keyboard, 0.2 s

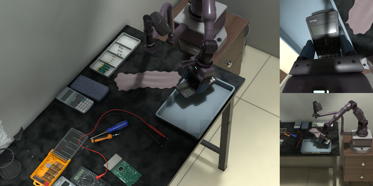R 72 1455 1129, -29 94 -17, -52 -1 85, 73. Camera 1522, -8 80 60, 100 10 0

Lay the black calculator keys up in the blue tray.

> d16 f1 s36 q12 x13
